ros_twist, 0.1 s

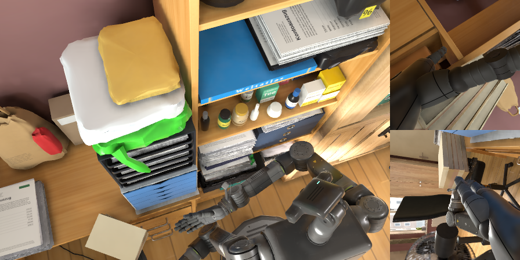R 203 341 873, -75 59 32, 44 79 -42, 30, tips 55 104 74, 26 144 97, 5 153 102, -18 145 97, -40 123 85. L 262 638 828, 74 30 60, -57 -20 80, 96, tips 122 -1 31, 34 -145 94, 5 -156 99, -23 -148 94, -49 -122 85. Camera 64 396 2215, 37 -12 -92, -32 -95 0

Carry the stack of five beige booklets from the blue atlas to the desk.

right_twist: {linear: {x: 0.000, y: 0.000, z: 0.000}, angular: {x: 0.00, y: 0.00, z: 0.00}}
right_gripper: {position: 0.030}
right_thumb: {thumb_x: 0.000, thumb_y: 0.000, thumb_z: 0.000}
right_index: {index_x: 0.000, index_y: 0.000, index_z: 0.000}
right_middle: {middle_x: 0.000, middle_y: 0.000, middle_z: 0.000}
right_ring: {ring_x: 0.000, ring_y: 0.000, ring_z: 0.000}
right_little: {little_x: 0.000, little_y: 0.000, little_z: 0.000}
left_twist: {linear: {x: 0.063, y: 0.037, z: -0.057}, angular: {x: -0.37, y: 0.63, z: 0.00}}
left_gripper: {position: 0.096}
left_thumb: {thumb_x: -0.002, thumb_y: -0.013, thumb_z: 0.025}
left_index: {index_x: 0.000, index_y: 0.000, index_z: 0.000}
left_middle: {middle_x: 0.000, middle_y: 0.000, middle_z: 0.000}
left_ring: {ring_x: 0.000, ring_y: 0.000, ring_z: 0.000}
left_little: {little_x: 0.000, little_y: 0.000, little_z: 0.000}
